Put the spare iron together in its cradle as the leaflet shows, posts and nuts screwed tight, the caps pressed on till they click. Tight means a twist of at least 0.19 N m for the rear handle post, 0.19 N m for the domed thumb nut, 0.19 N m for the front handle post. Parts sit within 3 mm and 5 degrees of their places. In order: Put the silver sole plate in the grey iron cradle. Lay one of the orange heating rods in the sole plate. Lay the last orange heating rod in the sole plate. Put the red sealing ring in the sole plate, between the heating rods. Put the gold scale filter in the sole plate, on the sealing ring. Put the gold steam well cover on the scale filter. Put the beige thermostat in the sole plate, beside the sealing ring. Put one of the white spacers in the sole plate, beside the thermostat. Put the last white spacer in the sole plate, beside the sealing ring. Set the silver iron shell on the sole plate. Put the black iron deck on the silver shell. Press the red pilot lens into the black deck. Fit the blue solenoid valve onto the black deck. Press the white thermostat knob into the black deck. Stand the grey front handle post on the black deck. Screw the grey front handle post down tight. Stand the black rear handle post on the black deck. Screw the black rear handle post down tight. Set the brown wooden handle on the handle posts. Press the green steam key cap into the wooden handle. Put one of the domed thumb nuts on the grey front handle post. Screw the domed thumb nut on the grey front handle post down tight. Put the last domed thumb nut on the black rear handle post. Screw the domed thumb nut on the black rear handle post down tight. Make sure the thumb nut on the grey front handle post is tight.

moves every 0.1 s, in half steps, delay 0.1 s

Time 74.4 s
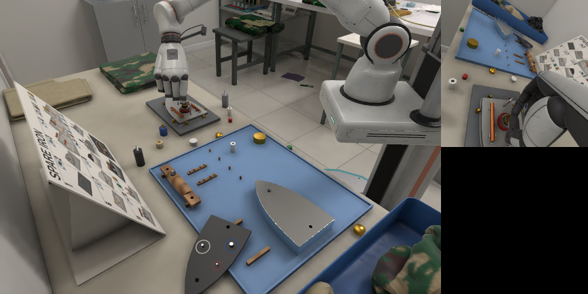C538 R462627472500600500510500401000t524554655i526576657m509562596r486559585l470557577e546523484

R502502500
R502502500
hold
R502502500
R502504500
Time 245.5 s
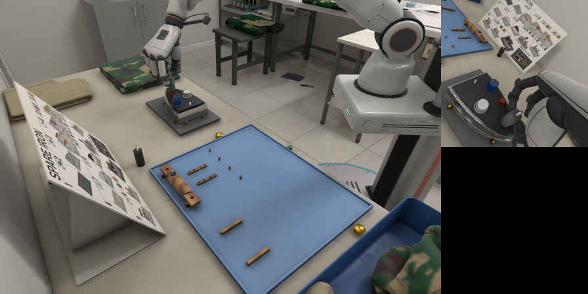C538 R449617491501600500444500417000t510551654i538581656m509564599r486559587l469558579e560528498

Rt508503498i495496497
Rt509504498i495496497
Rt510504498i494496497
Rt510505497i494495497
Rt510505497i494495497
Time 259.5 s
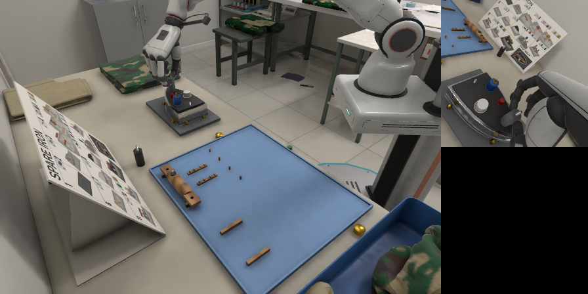C538 R448618491501600500444500417005t515548654i534584656m509564599r486559587l469558579e560528498

Rt510505497i495495497
Rt509506497i497494497
hold
Rt503498500i498502500
Rt502495500i499505500
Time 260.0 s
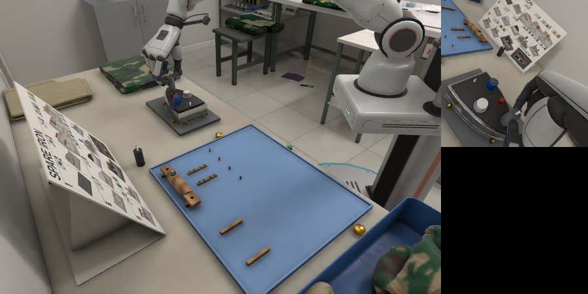C538 R448618491501600500444500417008t524545654i525585656m509564599r486559587l469558579e560528498

Rt501496500i500505500
Rt494498500i505502500
Rt487502500i511498500
Rt485505500i514495500
Rt489507499i510494499
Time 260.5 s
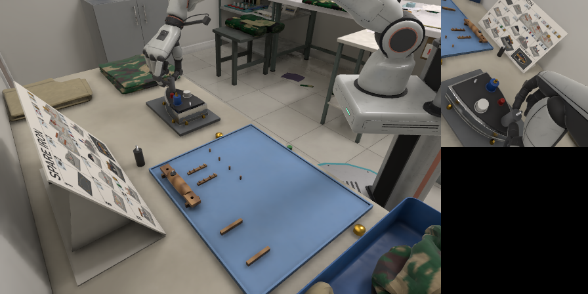C538 R449618491501600500444500417013t515542654i534589656m509564599r486559587l469558579e560528498

Rt497507499i503494499
Rt503508499i497492498
Rt506509499i495491498
Rt506505499i496494498
Rt506504499i496495498
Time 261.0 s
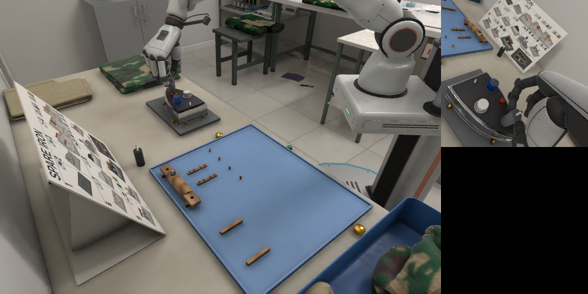C538 R449618491501600500444500417000t510551654i539581656m509564599r486559587l469558579e560528498

Rt507504498i495496497
Rt508503498i494496497
Rt510504497i494496496
Rt510504497i494496497
Rt510505497i494495497
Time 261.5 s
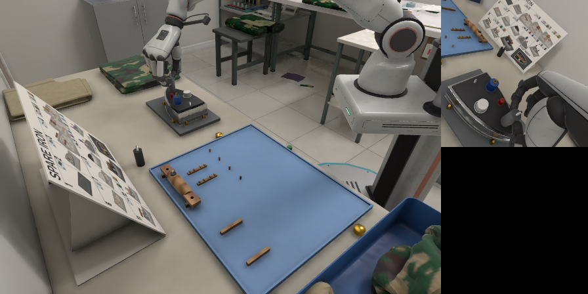C538 R448618491501600500444500417006t516547654i532584656m509564599r486559587l469558579e560528498

Rt509506497
Rt508507497
Rt504499500i498501500
Rt503496500i499504500
Rt502495500i499505500
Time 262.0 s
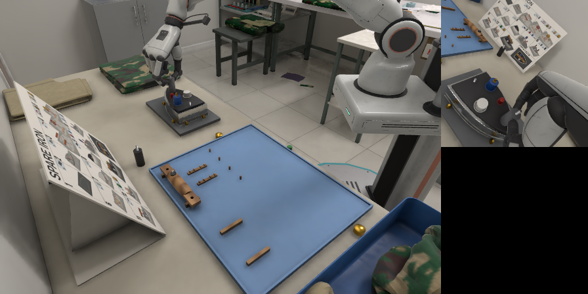C538 R448618491501600500444500417010t524544654i525586656m509564599r486559587l469558579e560528498

Rt497497500i503503500
Rt490500500i509500500
Rt485504500i513496500
Rt486507500i512494500
Rt493507499i506494499
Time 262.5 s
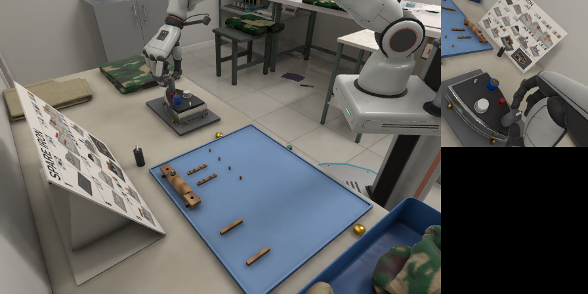C538 R449618491501600500444500417011t513543654i537588656m509564599r486559587l469558579e560528498

Rt501508499i500493499
Rt505509498i495491497
Rt507506499i495493498
hold
Rt507504498i496495497
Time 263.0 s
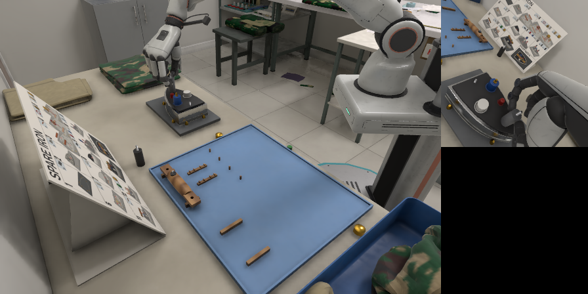C538 R449618491501600500444500417000t511551654i538581656m509564599r486559587l469558579e560528498

R502500500t508504498i495496497
Rt509503498i493496497
Rt510504498i493496497
Rt510505497i494495497
Rt510506497i495495497
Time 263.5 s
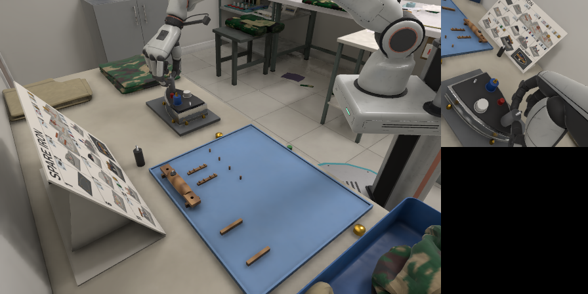C538 R448618491501600500444500417006t518546655i530584656m509564599r486559587l469558579e560528498

Rt509507497
Rt505500500i498501500
Rt503497500i499503500
Rt502495500i499505500
Rt499496499i500504499
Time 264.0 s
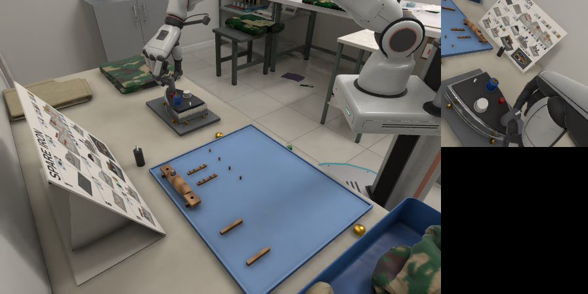C538 R448618491501600500444500417011t525543655i525588656m509564599r486559587l469558579e560528498

Rt492499500i506501500
Rt486503500i512497500
Rt485506500i514494500
Rt491507500i509494500
Rt498507499i502493499
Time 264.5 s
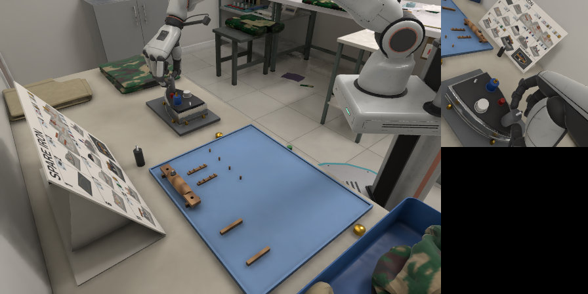C538 R449618491501600500444500417009t510545654i539586656m509564599r486559587l469558579e560528498

Rt504509499i496492498
Rt506509498i495492497
Rt507505499
Ri496495497
Rt508503498i495496497
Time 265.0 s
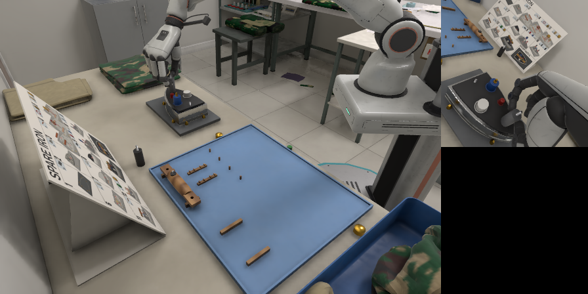C538 R448618491501600500444500417000t511551654i538581656m509564599r486559587l469558579e560528498

Rt509503498i494496497
Rt510504497i494496497
Rt510505497i493496497
Rt510505497i494495497
Rt509506497i496494497
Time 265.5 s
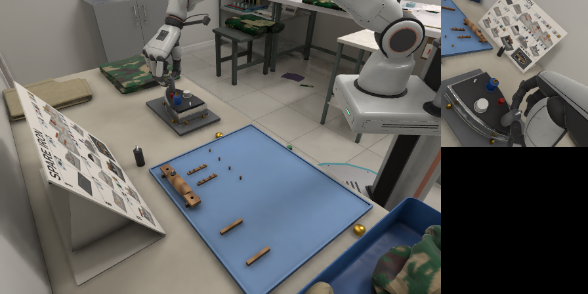C538 R448618491501600500444500417007t519546654i529585656m509564599r486559587l469558579e560528498

Rt507507497
Rt504499500i499502500
Rt503496500i499505500
Rt501496500i499505500
Rt495497500i503503500
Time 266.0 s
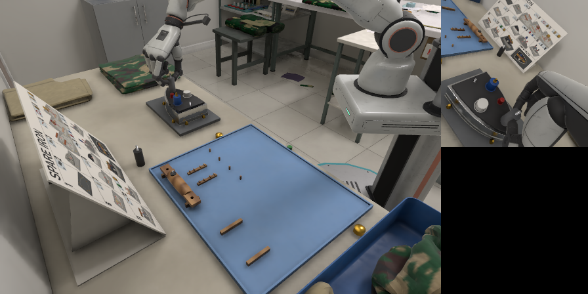C538 R449618491501600500444500417013t526542654i525589656m509564599r486559587l469558579e560528498

R502498500t489501500i510499500
Rt485505500i514495500
Rt487506500i512494500
Rt495507499i505494499
Rt502508498i498493498
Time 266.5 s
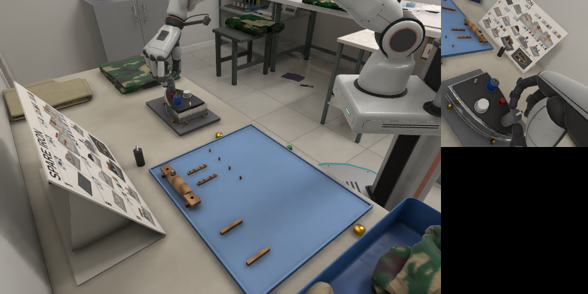C538 R449618491501600500444500417007t508546654i541585656m509564599r486559587l469558579e560528498

Rt506509498i494491497
Rt507506499
Ri496495498
Rt507504498i496495497
Rt508503498i495496497
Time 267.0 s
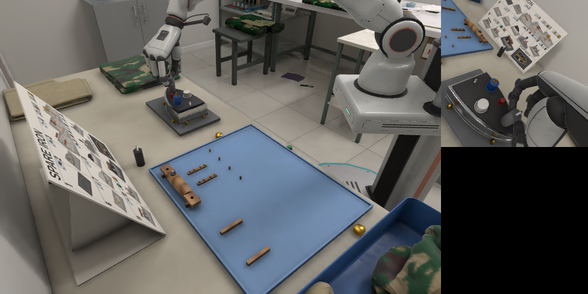C538 R449618491501600500444500417001t511550654i537582656m509564599r486559587l469558579e560528498

Rt510503498i494496497
Rt510504497i493496497
Rt510505497i494495497
Rt509506497i495494497
Rt508507497i497494497
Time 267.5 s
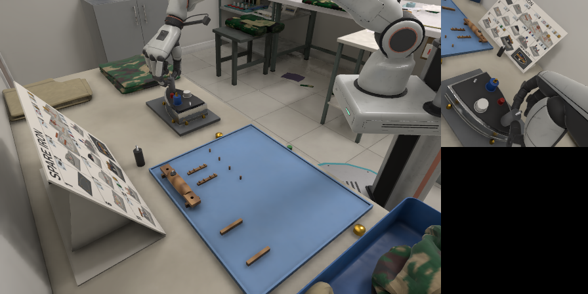C538 R448618491501600500444500417007t520546654i528585656m509564599r486559587l469558579e560528498

Rt505499500i498501500
Rt503497500i499504500
Rt502495500i499505500
Rt498497500i502503500
Rt491499500i508501500
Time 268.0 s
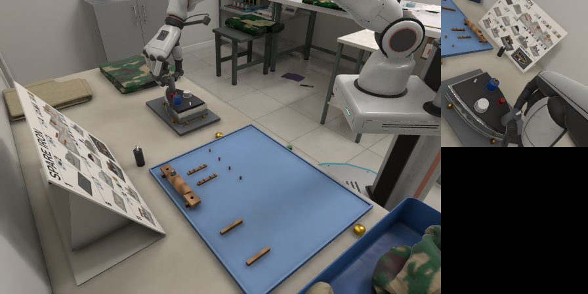C538 R449618491501600500444500417014t526541654i525590656m509564599r486559587l469558579e560528498

Rt486504500i513497500
Rt485506500i513494500
Rt491507499i507493499
Rt499507499i500493499
Rt505509498i495492498
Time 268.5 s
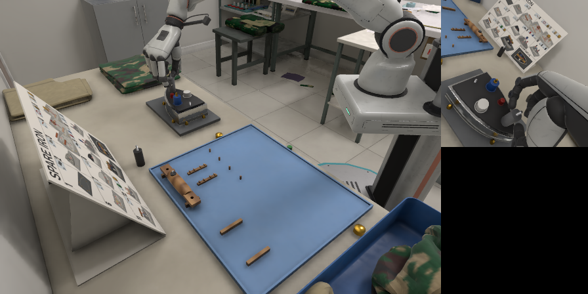C538 R449618491501600500444500417005t508547654i541583656m509564599r486559587l469558579e560528498

Rt507509498i495492497
Rt506505499i496494498
Rt507504499i496495498
Rt508503498i495496497
Rt509503498i494496497
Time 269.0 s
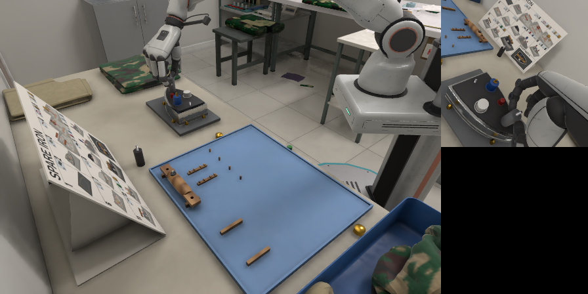C538 R449618491501600500444500417002t512550654i537582656m509564599r486559587l469558579e560528498

Rt510504497i494496496
Rt510505497i494495497
Rt510505497i495495497
Rt509506497i496494497
hold
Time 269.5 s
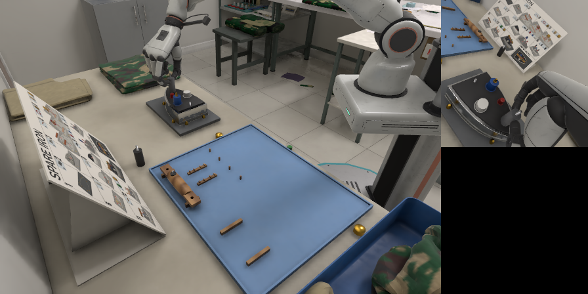C538 R448618491501600500444500417008t521546654i527585656m509564599r486559587l469558579e560528498

Rt504498500i499502500
Rt503495500i500505500
Rt501495500i500505500
Rt494498500i505502500
Rt487502500i511498500
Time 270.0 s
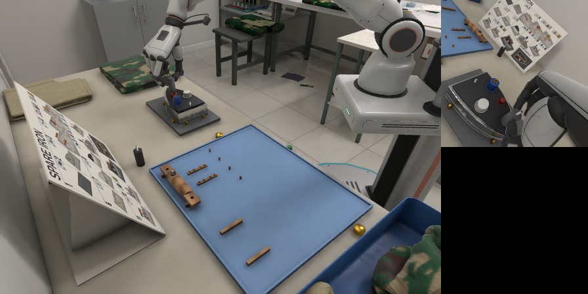C538 R449618491501600500444500417015t525541654i526590656m509564599r486559587l469558579e560528498

Rt485506500i514495500
Rt489507500i510494500
Rt496507499i503494499
Rt503508499i497492498
Rt506509498i495491497
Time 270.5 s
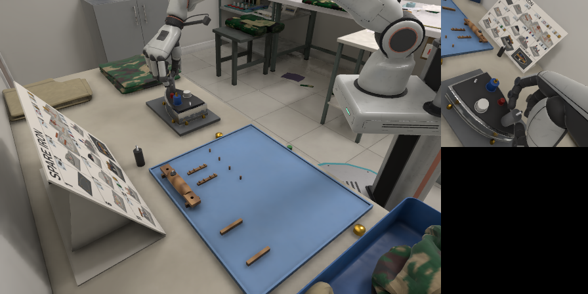C538 R449618491501600500444500417003t509549654i540583656m509564599r486559587l469558579e560528498

Rt506505499i495494498
Rt506504499
Rt507503498i495495497
Rt509503498i495496497
Rt510503498i494496497
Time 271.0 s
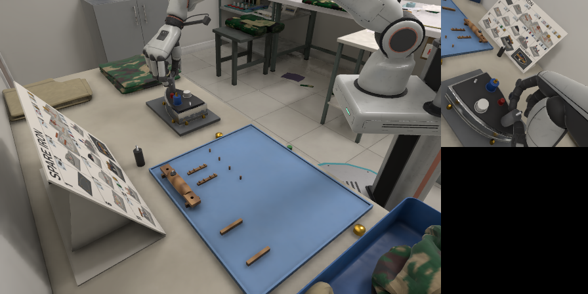C538 R449618491501600500444500417002t512549654i536582656m509564599r486559587l469558579e560528498

Rt511504497i494496497
Rt511505497i494495497
Rt510506497i495495497
Rt509507497
Rt505499500i498502500
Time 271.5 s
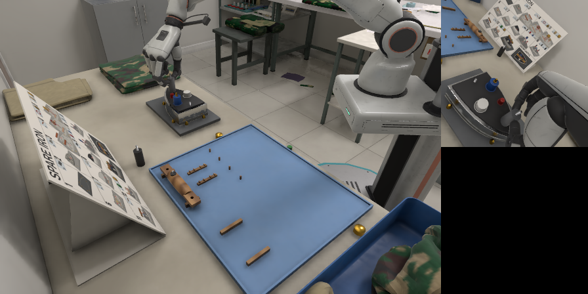C538 R448618491501600500444500417008t521545654i526585656m509564599r486559587l469558579e560528498

Rt505496500i499505500
Rt503495500i499505500
Rt497497500i503503500
Rt490500500i509500500
Rt485504500i513496500
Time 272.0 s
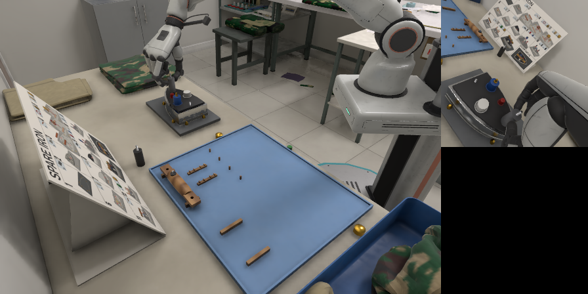C538 R449618491501600500444500417015t523540654i527591656m509564599r486559587l469558579e560528498

Rt486507500i512494500
Rt493507499i506493499
Rt501508499i499492499
Rt506509498i495491497
Rt507506499
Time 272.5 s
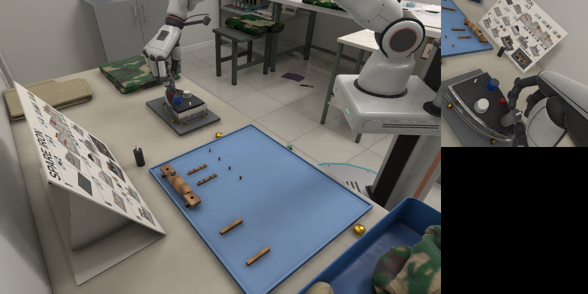C538 R449618491501600500444500417001t509550654i539581656m509564599r486559587l469558579e560528498

Ri496495498
R502500500t507504499i496495498
R502500500t508503498i495496497
Rt510503498i494496497
Rt511503498i493496497
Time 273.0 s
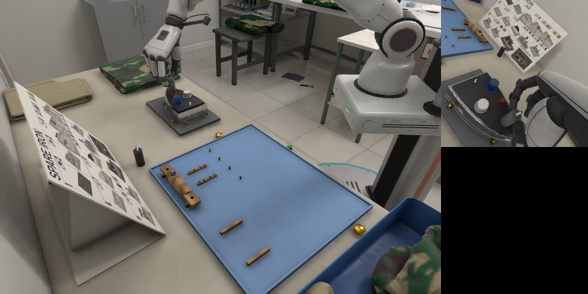C538 R448618491501600500444500417002t512550654i535582656m509564599r486559587l469558579e560528498

Rt512504498i493496497
Rt513505497i495495497
Ri497495497
Rt508506497
Rt507502498i500498498
